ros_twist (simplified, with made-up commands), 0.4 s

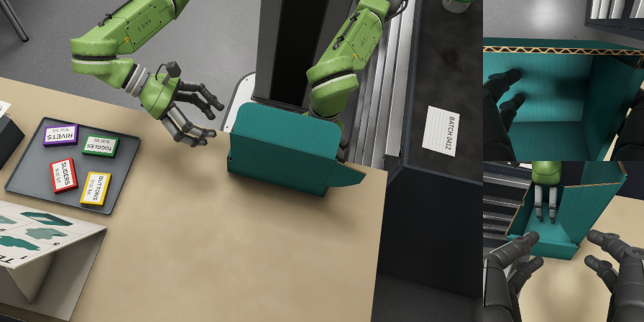R 535 -104 134, 1 86 -51, 98 9 17, 57, tips 19 -37 147, 18 37 147, -18 36 147, -18 -36 146. L 489 123 21, 8 5 -100, 0 100 5, 101, tips 18 57 147, 18 -59 146, -18 -60 147, -18 57 146. Base. Camera 965 71 841, -45 -11 -88, -27 96 2

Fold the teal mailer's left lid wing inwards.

right_twist: {linear: {x: -0.047, y: -0.009, z: 0.002}, angular: {x: -0.35, y: -0.39, z: 0.43}}
right_gripper: {position: 0.056}
right_thumb: {thumb_x: 0.000, thumb_y: 0.000, thumb_z: 0.000}
right_index: {index_x: 0.000, index_y: 0.000, index_z: 0.000}
right_middle: {middle_x: 0.000, middle_y: 0.000, middle_z: 0.000}
right_ring: {ring_x: 0.000, ring_y: 0.000, ring_z: 0.000}
left_twist: {linear: {x: 0.000, y: 0.000, z: 0.000}, angular: {x: 0.00, y: 0.00, z: 0.00}}
left_gripper: {position: 0.100}
left_thumb: {thumb_x: 0.000, thumb_y: 0.000, thumb_z: 0.000}
left_index: {index_x: 0.000, index_y: 0.002, index_z: 0.003}
left_middle: {middle_x: 0.000, middle_y: 0.000, middle_z: 0.000}
left_ring: {ring_x: 0.000, ring_y: 0.000, ring_z: 0.000}
cmd_vel: {linear: {x: 0.000, y: 0.000}, angular: {z: 0.000}}
